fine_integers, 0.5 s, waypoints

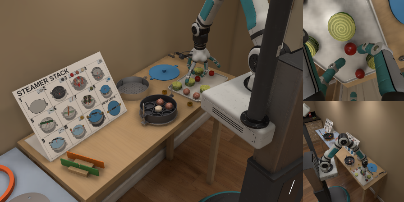R 525 -99 934, 2 -6 -100, 34 -94 6, 158, tips 0 -119 127, 25 -8 147, 67 93 131, -67 93 131, -25 -8 147. Base. Camera -522 874 1763, 68 -44 -58, -55 -83 -2
52508,-9930,93400,30300,5395,151,15810,0,-11855,12685,2520,-811,14723,6732,9288,13094,-6743,9278,13095,-2522,-796,14709,0,0,0

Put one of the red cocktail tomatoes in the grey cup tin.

52473,-9890,92673,30262,5394,196,15810,0,-11854,12739,2528,-822,14719,6864,9432,12928,-6895,9396,12955,-2491,-790,14697,-10,15,1
